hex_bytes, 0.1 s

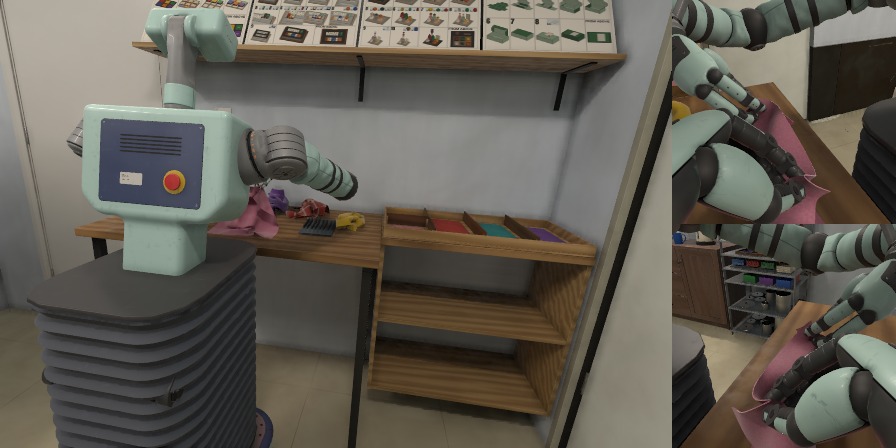R -246 194 1122, -10 73 -67, -99 0 15, 0, tips 13 36 103, 17 46 104, 3 47 103. L -366 195 1141, -10 73 -67, -99 1 15, 0, tips 13 -36 102, 18 -45 104, 3 -45 103. Base. Camera 1158, 2 27 96, 100 -6 0

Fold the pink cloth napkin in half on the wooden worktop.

7517FB8088007F07FDFFF80080080080080080080080080074C7FD80C8017F1803FF8800800800800800800800800800800800800
